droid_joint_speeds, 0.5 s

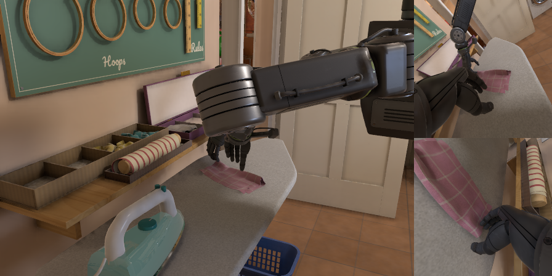R joints 77 34 -104 75 84 -41 -30, 592 -155 919, 13 -31 -94, 36 90 -25, 39, tips 13 13 105, 18 65 105, 3 65 105, -10 66 102, -23 67 92. L joints 81 54 -108 126 50 -31 29, 415 71 1003, 6 -12 -99, -49 86 -14, 30, tips 12 -18 104, 18 -61 105, 3 -60 105, -11 -61 103, -23 -63 91. Torso joints 836. Base. Camera 37 911 1366, 48 -82 -30, -87 -50 0

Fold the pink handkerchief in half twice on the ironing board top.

[-0.04, 0.40, 0.05, 0.65, -0.05, 0.13, 0.19, 0.53, 0.000, 0.000, 0.000, -0.001, -0.003, 0.000, 0.000, 0.000, 0.000, 0.000, 0.000, 0.000, 0.000, 0.000, 0.000, -0.01, 0.00, 0.00, 0.00, -0.01, 0.00, 0.00, 0.63, 0.000, 0.000, 0.000, 0.000, 0.000, 0.000, 0.000, 0.000, 0.000, 0.000, 0.000, 0.000, 0.000, 0.000, 0.000, 0.002, 0.000, 0.000, 0.000]
